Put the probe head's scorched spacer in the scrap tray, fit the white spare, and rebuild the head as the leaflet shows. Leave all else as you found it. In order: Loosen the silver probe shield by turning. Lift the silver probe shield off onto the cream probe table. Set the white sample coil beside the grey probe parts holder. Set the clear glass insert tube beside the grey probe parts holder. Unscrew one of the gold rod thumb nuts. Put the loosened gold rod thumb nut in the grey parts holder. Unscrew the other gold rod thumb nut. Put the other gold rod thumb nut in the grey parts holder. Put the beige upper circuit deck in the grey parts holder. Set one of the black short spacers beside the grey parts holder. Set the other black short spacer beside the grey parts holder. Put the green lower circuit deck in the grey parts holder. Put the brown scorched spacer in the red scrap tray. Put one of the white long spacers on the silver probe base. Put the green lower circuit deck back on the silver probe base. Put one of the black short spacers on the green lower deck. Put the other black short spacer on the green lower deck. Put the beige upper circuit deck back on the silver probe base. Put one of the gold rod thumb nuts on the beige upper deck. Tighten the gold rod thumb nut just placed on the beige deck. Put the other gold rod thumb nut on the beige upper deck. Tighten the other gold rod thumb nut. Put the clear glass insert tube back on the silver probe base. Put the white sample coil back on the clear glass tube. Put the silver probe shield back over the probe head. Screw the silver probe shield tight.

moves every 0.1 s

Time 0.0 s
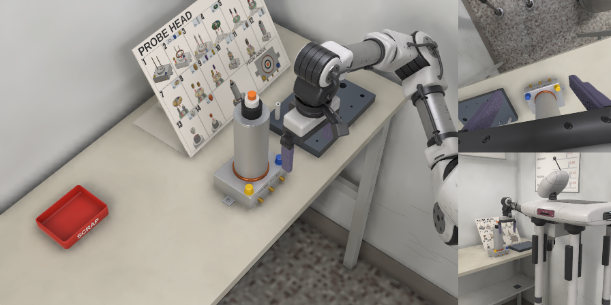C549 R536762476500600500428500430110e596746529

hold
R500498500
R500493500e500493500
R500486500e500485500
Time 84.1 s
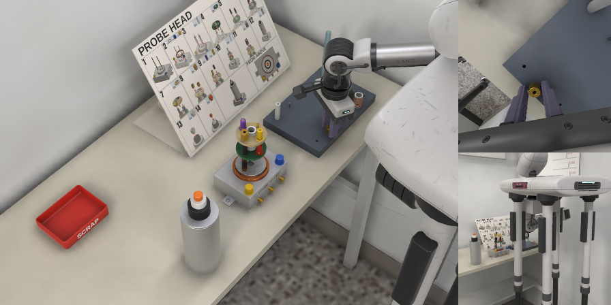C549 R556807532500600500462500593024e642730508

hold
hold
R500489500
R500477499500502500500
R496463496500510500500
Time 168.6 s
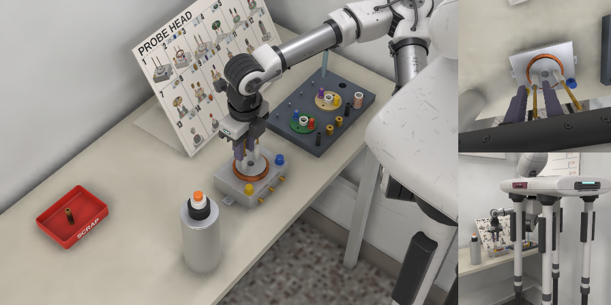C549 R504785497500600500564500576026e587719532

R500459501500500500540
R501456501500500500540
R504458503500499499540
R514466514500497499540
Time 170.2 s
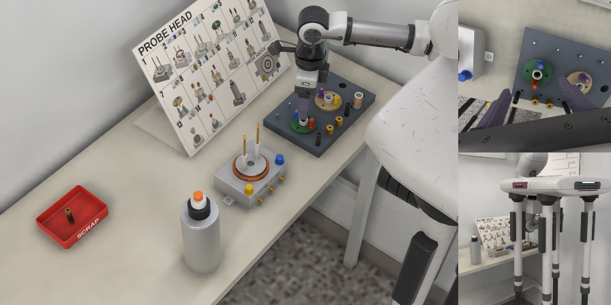C549 R542793539500600499520501598080e629738519

R503529506
R500515502501499500500
R500505500
hold
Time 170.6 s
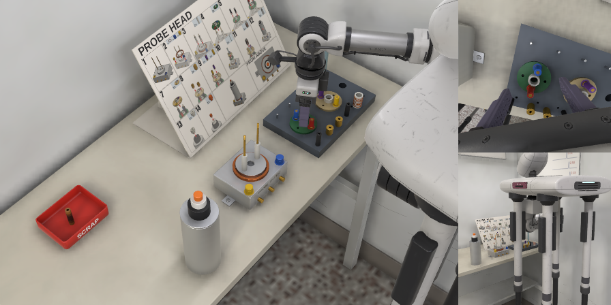C549 R542799540500600500518500598080e630742518

hold
R499505500
R498512501
R499517501
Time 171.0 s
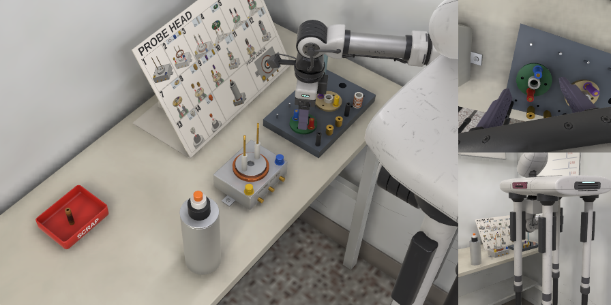C549 R542802540500600500518500598080e629743519

R500519501
R501516500
R500512499
R500507499
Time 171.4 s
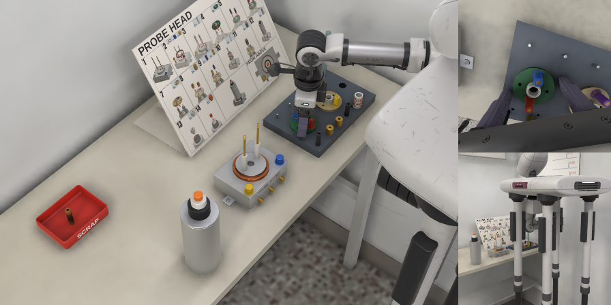C549 R542809540500600500518500598080e629746518

R500504499
hold
hold
R500500500500500500479
hold
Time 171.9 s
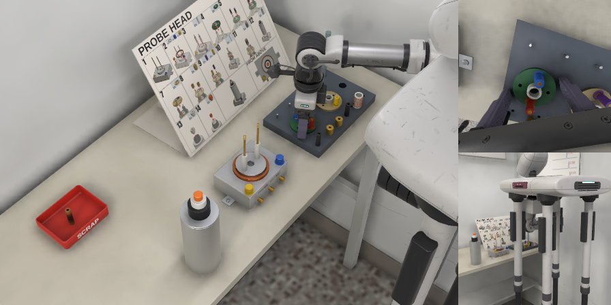C549 R542809540500600500518500598080e629747518

hold
hold
hold
hold
hold
R500500500500500500504
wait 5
R499488499
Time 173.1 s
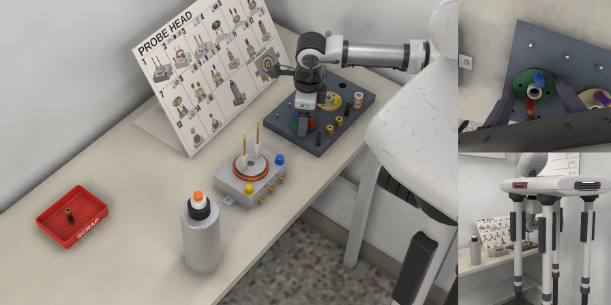C549 R542809540500600500518500598066e629747518

R498474498e498489502
R495461495e496484503
R492454492e493480505
R487451486
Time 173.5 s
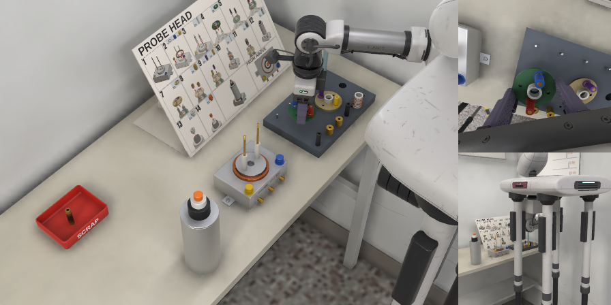C549 R540794538500600500518500598066e628740520

R482453478
R477456472
R475460467
R473464465
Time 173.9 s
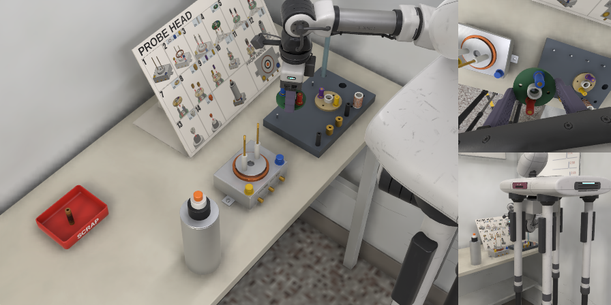C549 R532777529500600500518500598066e620729524

R472468464
R469475463
R467483462
R468496463
